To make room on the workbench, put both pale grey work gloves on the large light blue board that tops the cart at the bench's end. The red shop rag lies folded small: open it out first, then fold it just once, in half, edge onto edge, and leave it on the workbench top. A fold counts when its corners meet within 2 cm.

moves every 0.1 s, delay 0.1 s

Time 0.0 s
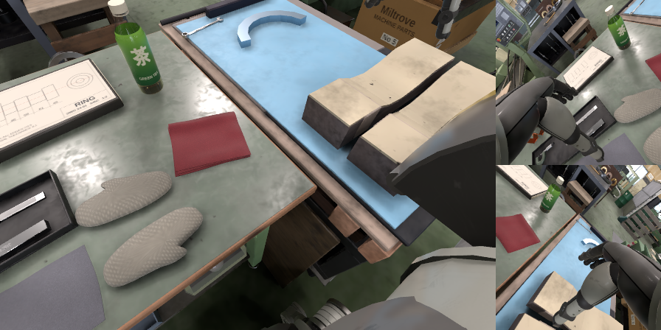C558 R549537329500600500441500581080t513490603i518589604m503590605r489590602l476588586e616485253 L430540272500600500559500419080t513510603i518411604m503410605r489410602l476412586e383526210

hold
R501497499 L500496499
R501490498501500501500e508499501 L501488498501500501500e504498500
R502481498e514493504 L502480498e509493497
R503474497501500501500e514486507 L503474497501500501500e512487493
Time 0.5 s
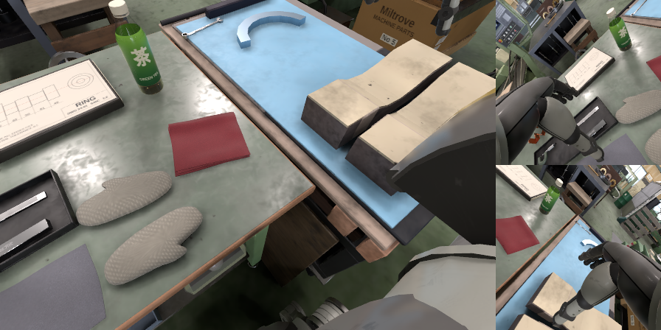C558 R547536331499600501441498581080t513490603i518589604m503590605r489590602l476588586e617488255 L428539274499600501559501419080t513510603i518411604m503410605r489410602l476412586e383528213

R502472498501500500500e513484508 L502472498501500501500e512485493
R500475500e511484509 L500475500e512485492
R500479500e510483509 L500479501e511485490
R500479500e509483510 L500479500e512484490
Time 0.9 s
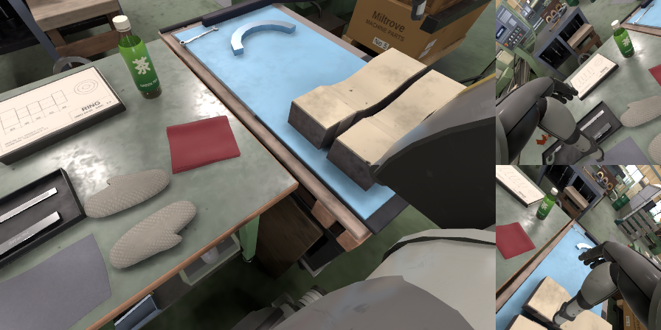C558 R542536338499600502441497581080t513490603i518589604m503590605r489590602l476588586e616492267 L423538282498600502559503419080t513510603i518411604m503410605r489410602l476412586e382532217

R500480500e509484511 L500480500e512485489
R499481501e508485512 L499481501e512485489
R499481501e507487512 L499482501500500499500e512486490
R499483502499500500500e506489513 L499484501499500499500e512488492
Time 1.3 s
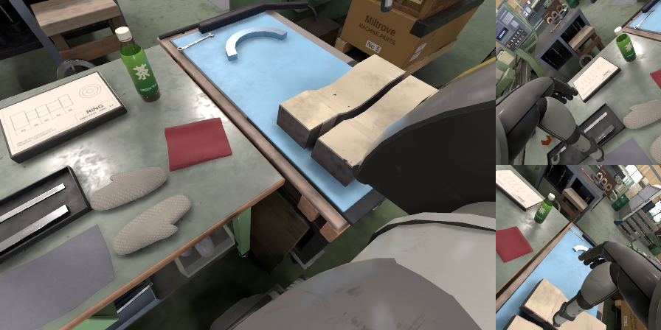C558 R536537347499600502441498581080t513490603i518589604m503590605r489590602l476588586e614496281 L416539290499600502559502419080t513510603i518411604m503410605r489410602l476412586e382535221

R498487502e505491514 L499488502e513491493
R498493503499500499500e504494514 L498494503499500499500e512495493
R498499502e501499510 L498500502499500499500e508503498
L499503502
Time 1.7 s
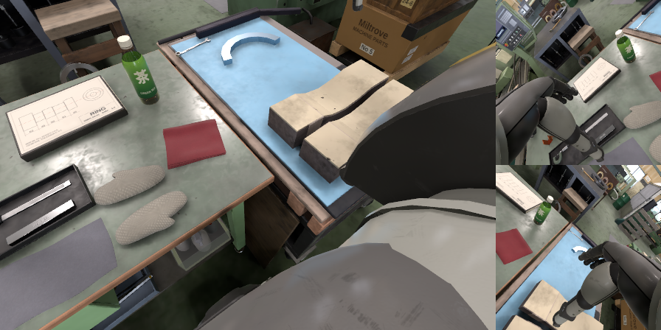C558 R530541354500600500441500581080t513490603i518589604m503590605r489590602l476588586e611501293 L411544297500600500559500419080t513510603i518411604m503410605r489410602l476412586e382541225

hold
R500498500500500500500
hold
R501499500 L499500498t500498501i500502501m500502500r500502500l500501501
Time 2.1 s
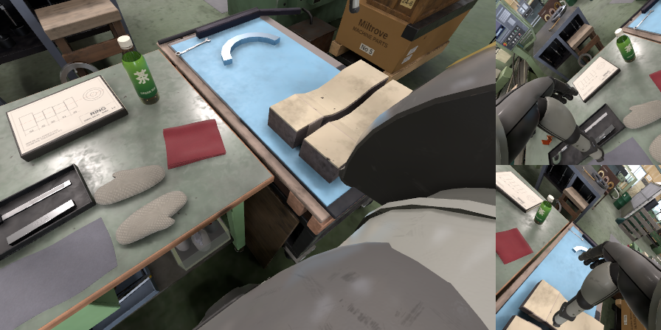C558 R530541354500600500441500581080t513490603i518589604m503590605r489590602l476588586e611501293 L412544297500600500559500419080t513510603i518411604m503410605r489410602l476412586e382541225

L494509496500503500500t500495501i500505501m500506500r500506500l500504502e496499484
L488518491500507500500t500492501i500508501m500509500r500509500l500506503e492500469
L482526485500511500500t500490500i500510500m500510500r500510500l500507504e492507456
R500499499 L478534482500514500500t500489500i500510500m500511500r500510500
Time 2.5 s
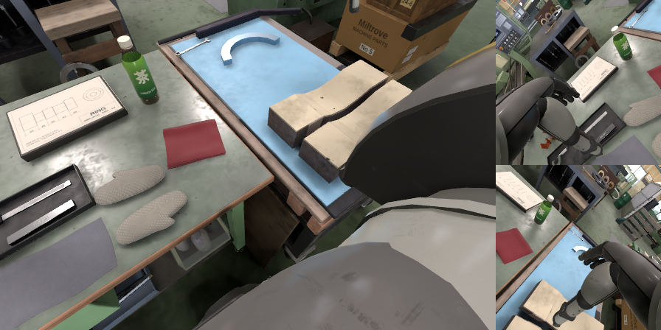C558 R531541354500600500441500581080t513490603i518589604m503590605r489590602l476588586e611501292 L407552294500600500551500414070t513502605i518420605m503419605r490419602l476418589e380543213

L476538482500516500500t500489500i500510500m500511500r500511500l500506503
L475539481501516500500t500494500i500503500m500502500r500506500l500507502e503514447
L474539480501516500500t501479498i500511499m500505499r500506500l500508501
L474539480500516500500t500498500i500502500m500502500r500501500l500501500
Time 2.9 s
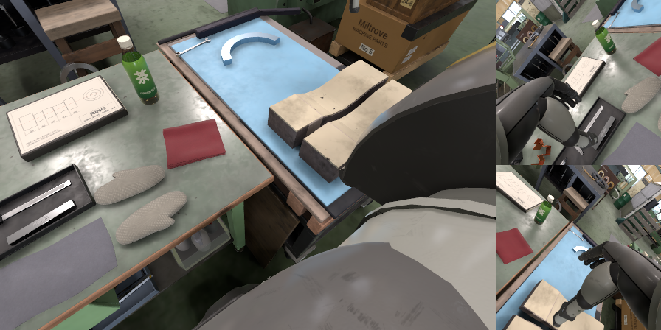C558 R531541354500600500441500581080t513490603i518589604m503590605r489590602l476588586e611501292 L396569285500600500528500404049t513490604i518429605m503427605r490429602l477427592e381548190

L475539481500516500500t500496500i500503500r500502500l500502500
L475538481500516500500t499507500m500502500r500501500
L476537482500515500500m500502500
L478534484501513500500t500503500
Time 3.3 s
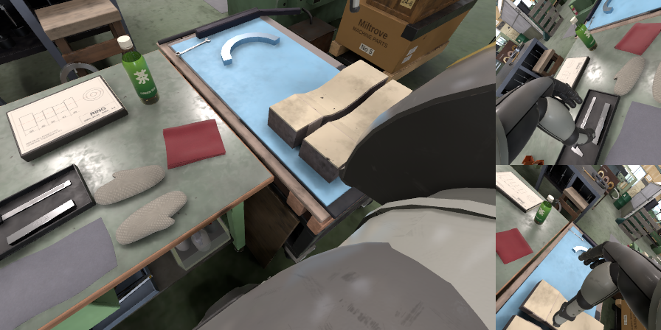C558 R531541354500600500441500581080t513490603i518589604m503590605r489590602l476588586e611501292 L385586277500600500505500400045t513489604i518432605m503431605r490430602l477429592e384547176

L484526488500510500500
L489516492500507501500
L495508496
L499502498500501500500
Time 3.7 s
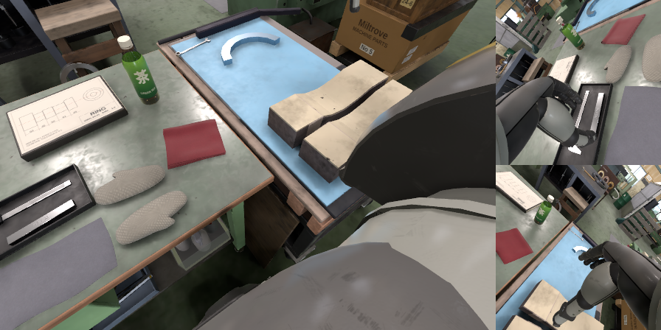C558 R531541354500600500441500581080t513490603i518589604m503590605r489590602l476588586e611501292 L380594273499600501494501400046t513490604i518432605m503431605r490431602l477429592e385546172

hold
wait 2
R500501500
R499505502499501500500
R498510504498501500500e500509508
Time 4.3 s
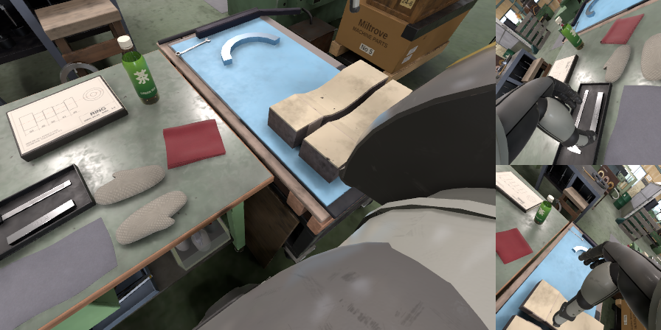C558 R531542354500600500441500581080t513490603i518589604m503590605r489590602l476588586e611501293 L380594273500600500493500400046t513490604i518432605m503431605r490431602l477429592e385546172

R497514505497501501500e500515511 L500500501
R496519506497502501500e499518514
R494524507496503501500e498521517
R492529507495503500500e496525520
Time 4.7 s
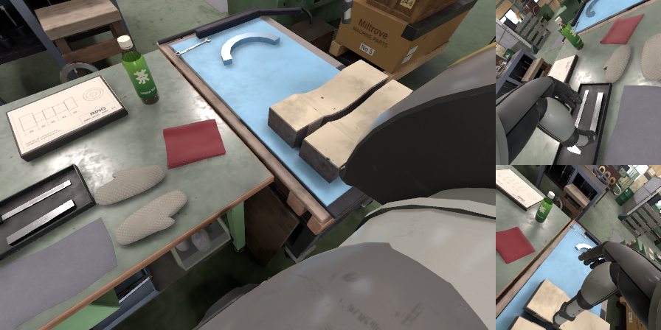C558 R529549356499600495443503582080t513490603i518589604m503590605r489590602l476588586e610509299 L380594273500600500493500400046t513490604i518432605m503431605r490431602l477429592e385546172

R488534507494502500500e493530523
R484538506494502500500e489533525
R481541504494503499500e486535526
R477544501494503499500
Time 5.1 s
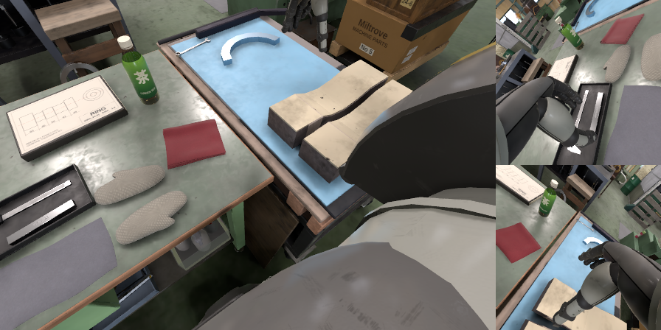C558 R523565358499599486446511584080t513490603i518589604m503590605r489590602l476588586e606523310 L380594273500600500493500400046t513490604i518432605m503431605r490431602l477429592e385546172

R472547499494502499500
R467549496494501498500e473543526
R462549491495501497500e468541525
R457547487497500497500e464540523
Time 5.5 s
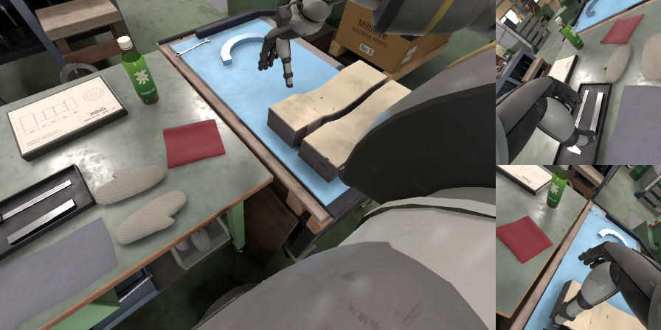C558 R510586357501597476449521584080t513490603i518589604m503590605r489590602l476588586e594541321 L380594273500600500493500400046t513490604i518432605m503431605r490431602l477429592e385547172

R455545481498500497500e460541519
R452543477498499496500e456540517
R450539474500498496500e453537514
R448534470502498497500e451534510
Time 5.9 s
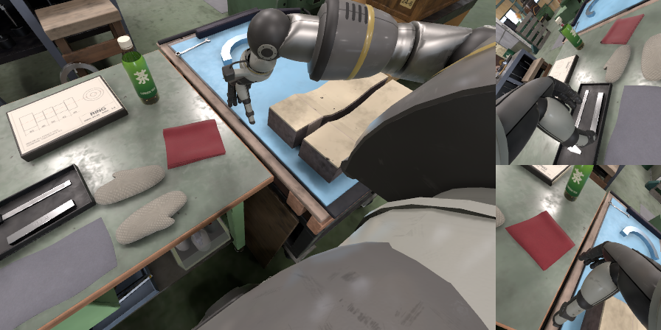C558 R490605348506596473450527582080t513490603i518589604m503590605r489590602l476588586e575559328 L380594273500600500493500400046t513490604i518432605m503431605r490431602l477429592e385547172

R448529466503498498500e450531505
R449525464504497499500e449528502
R451521462505497500500e450524499
R453516461506497501500e451521496
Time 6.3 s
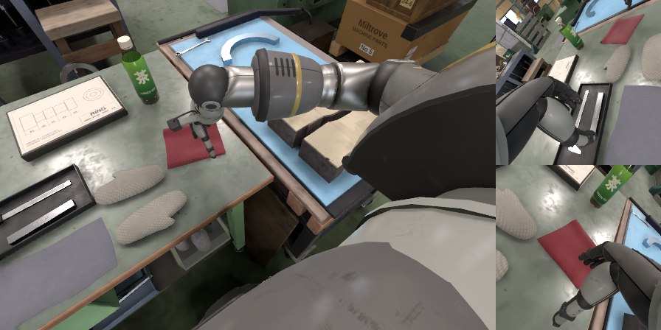C558 R467618333510597478447524582080t513490603i518589604m503590605r489590602l476588586e552571330 L380594273500600500493500400046t513490604i518432605m503431605r490431602l477429592e385547172

R456510461506496501500e453517494
R460506461506496502500e456514492
R463504463507497503500e459511490
R467501466506497504500e463509489
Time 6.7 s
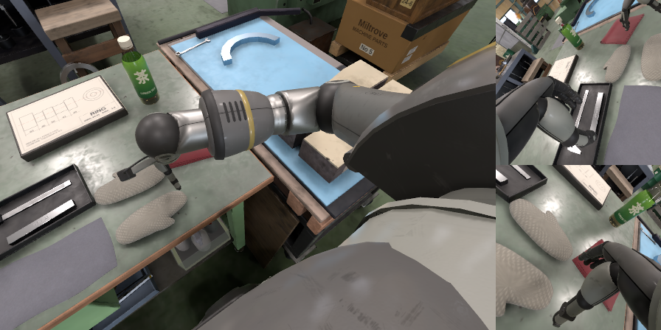C558 R448622316509599488442515580080t513490603i518589604m503590605r489590602l476588586e532578326 L380594273500600500493500400046t513490604i518432605m503431605r490431602l477429592e385546172

R472499468506497504500e468507489
R477498472505498504500e472505490 L500500500
R480497476504498504500e477503491
R485497481503498503500e482502492
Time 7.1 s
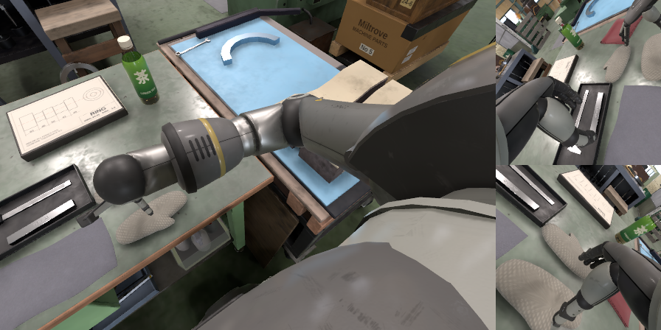C558 R436621303503600496439505579080t513490603i518589604m503590605r489590602l476588586e520580322 L380594273500600500493500400046t513490604i518432605m503431605r490431602l477429592e385546172

R489498486503499502500e487501494
R493499491
hold
hold
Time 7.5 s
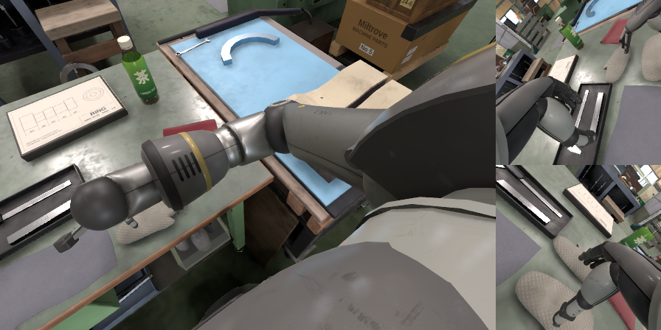C558 R432621298501600500438500578080t513490603i518589604m503590605r489590602l476588586e515581320 L380594273500600500493500400046t513490604i518432605m503431605r490431602l477429592e385547173

R501501500500499501500
R503510497
R505521496500500500500
R506531495
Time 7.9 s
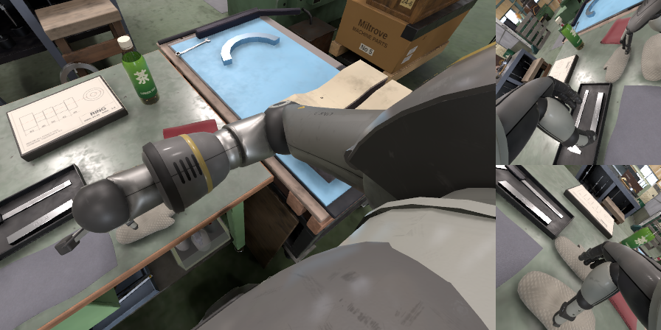C558 R432624297500600500437500578080t513490603i518589604m503590605r489590602l476588586e517583319 L380594273500600500493500400046t513490604i518432605m503431605r490431602l477429592e385547173

R506535495e506511493
R504529497
R501520499
R500514500
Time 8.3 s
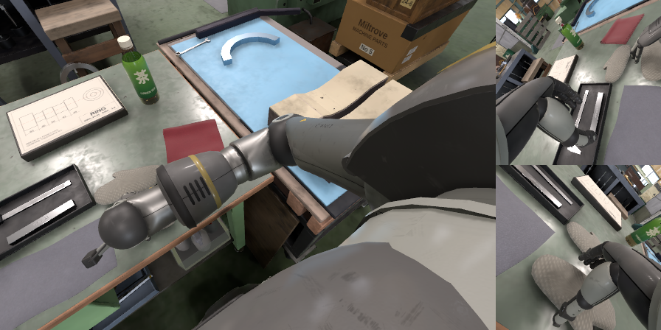C558 R435637295500600500438500578080t513490603i518589604m503590605r489590602l476588586e519587316 L380594273500600500493500400046t513490604i518432605m503431605r490431602l477429592e385546172

R500510500
R500505499
R500502500
hold
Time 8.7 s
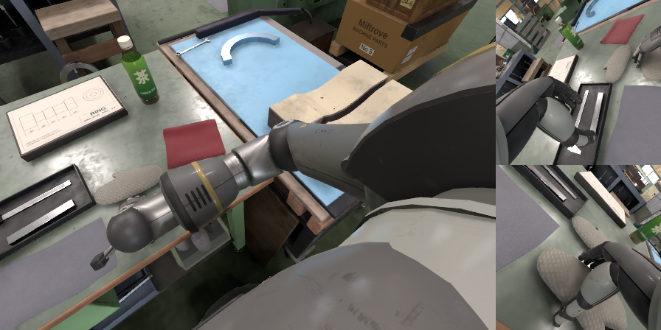C558 R434640295500600500437500578080t513490603i518589604m503590605r489590602l476588586e520588315 L380594273500600500493500400046t513490604i518432605m503431605r490431602l477429592e385546172

hold
Rt500502501i500498501m500498500r500498500l500499501
Rt500505501i500495501m500495500r500495500l500496502
Rt500508501i500492501m500492500r500492500l500494503
Rt500510500i500490500m500490500r500490500l500493504
Rt500510500i500490500m500489500r500489500
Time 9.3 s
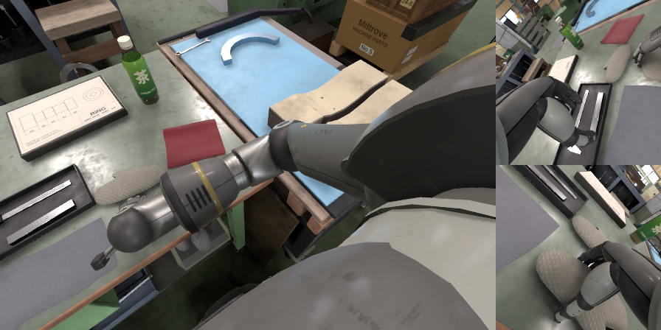C558 R434640295500600500438500578074t513496604i518582606m503583605r490584602l476583588e520588315 L380594273500600500493500400046t513490604i518432605m503431605r490431602l477429592e385546172

Rt500511500i500490500m500488500r500489500l501494503
Rt500513500i500489500m500488500r500488500l501493502
Ri500496500m500498500r500494500l500493501
Rt501529496i500487499m500494499r500495500l500493500
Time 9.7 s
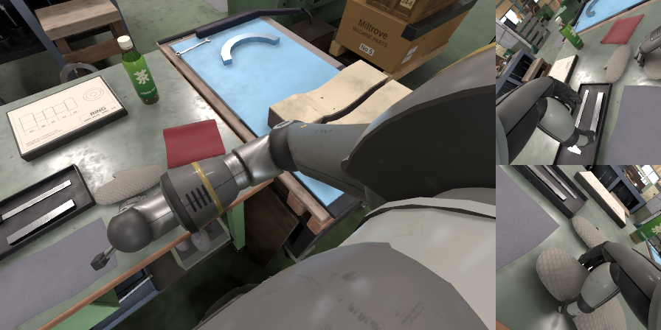C558 R434640295500600500438500578054t513504604i518571605m503571605r489572602l477575592e520588315 L380594273500600500493500400046t513490604i518432605m503431605r490431602l477429592e385546172

Rt503544487i500478496m500489497r500495500l500495500
R500498500t504545483i499475494m500486497r500493500l500495500
R500489500t503532485i499479494m500486497r500491500l500493500
R500477500t500510496i500489497m500490499r500490500l500490500
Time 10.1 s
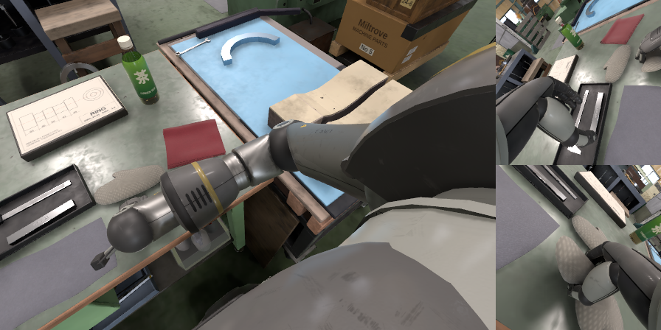C558 R435639295500600500438500578001t516542595i517552602m503561603r489567602l477569592e520587315 L380594273500600500493500400046t513490604i518432605m503431605r490431602l477429592e385547172

R500464500t498496505i500495501m500494501r500489500l500488500e496488510
R501455502t497490507i501499502m500499502r500490500l501489500e495484513
R505454512500501500500t497491505m500500501r500492500l501491500e501482516
R511459523t498494503m500499501r500493499l501493500e510481519
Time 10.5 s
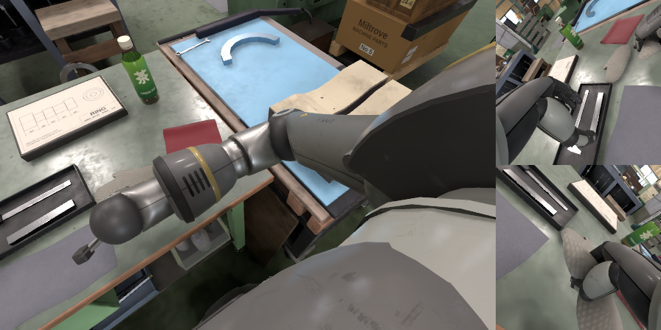C558 R435623296500600500438500578004t515535601i517551604m503554604r489555603l476557592e519581321 L380594273500600500493500400046t513490604i518432605m503431605r490431602l477429592e385547172

R516472535501502500500t499497501i500500501e521482520
R520485543501503500500t499499501m500500501l501496500e530484518
R522494546501503500500t499499500i500500501e535486515
R522498547501502501500t499500500i500499500e536487513
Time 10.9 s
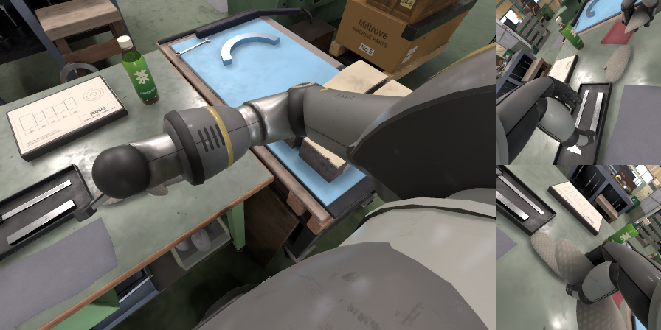C558 R442612313499600501441499580014t514527604i518553605m503554605r489551602l476553592e531574329 L380594273500600500493500400046t513490604i518432605m503431605r490431602l477429592e385546172

R522500548501502501500t499501500r501497500e535487511
R522500548501503501500i500499499e533486508
R522500548501503500500t499502500
R522499548501503500500
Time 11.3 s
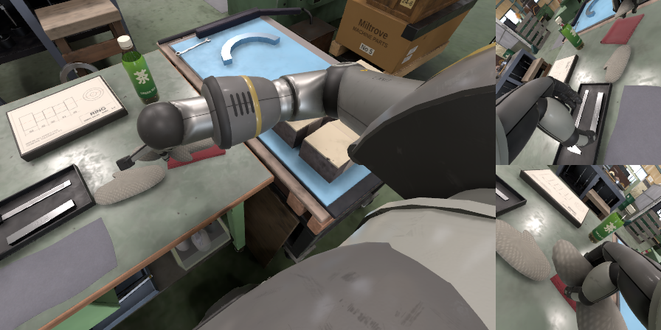C558 R452612334498600503444497583018t514523604i518554605m503554605r490550603l476553592e546568332 L380594273500600500493500400046t513490604i518432605m503431605r490431602l477429592e385546172

R522500547501503501500i500499500
R522501547501503501500
R523500547501503501500e521487502
R523500548501503501500e518486502
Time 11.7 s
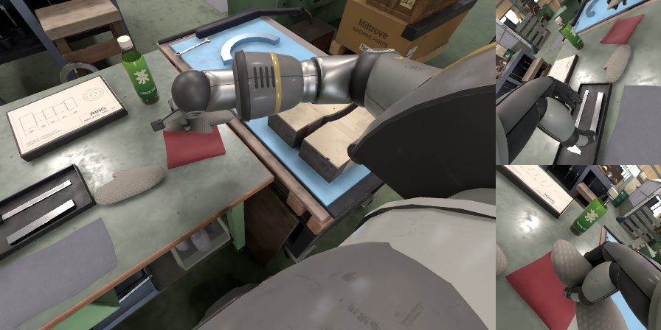C558 R462612355498600504447495585019t514522605i518555605m503554605r490550603l476553592e556563333 L380594273500600500493500400046t513490604i518432605m503431605r490431602l477429592e385547172

R522500548501502500500
R522500548501502500500
R522500547502503501500
R522500547502503501500
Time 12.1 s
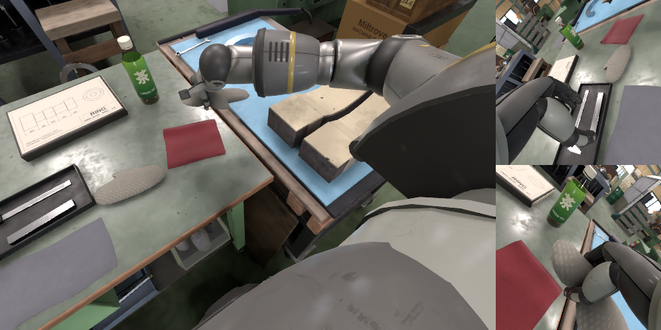C558 R472612376497600506451494587019t514522605i518555605m503554605r490550603l476553592e561559334 L380594273500600500493500400046t513490604i518432605m503431605r490431602l477429592e385547172

R522499547501503501500
R522500548501503501500e499492503
R522500548501503501500
R522500547501503500500r500499499
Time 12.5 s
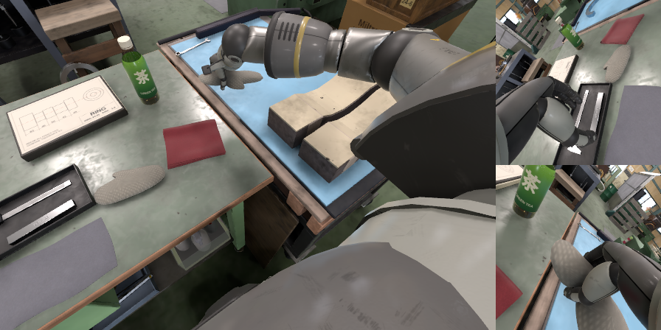C558 R481612398496600507455492589019t514522605i518555605m503554605r490550603l476553592e561556335 L380594273500600500493500400046t513490604i518432605m503431605r490431602l477429592e385547172

R522503547502503500500
R521509545502502501500
R517522537501502501500
R512534527
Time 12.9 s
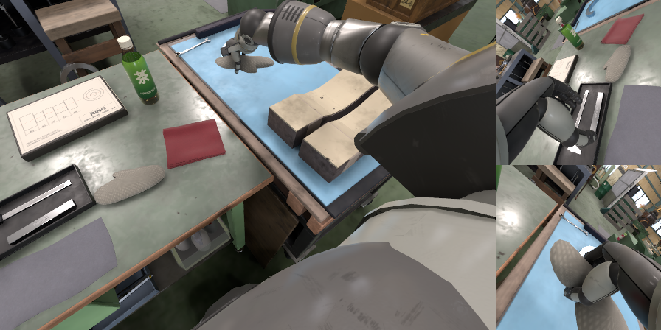C558 R490615418495599509458490590019t514522605i518555605m503554605r490550602l476553592e553558336 L380594273500600500493500400046t513490604i518432605m503431605r490431602l477429592e385547172

R507542514
R502542504
R500534500
R500523500501501500500
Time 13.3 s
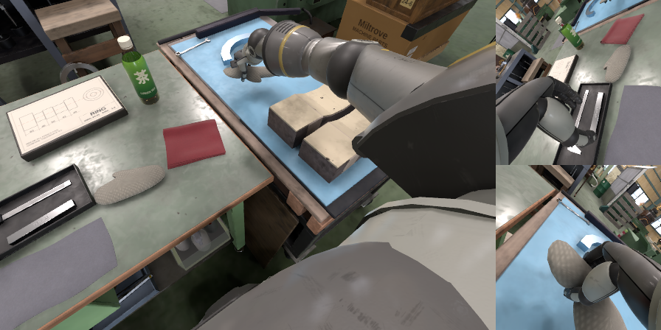C558 R493632423495599509459490591019t514522605i518555605m503554605r490550602l476553592e540565334 L380594273500600500493500400046t513490604i518432605m503431605r490431602l477429592e385547172

R500512500
hold
hold
R500500500500500499500
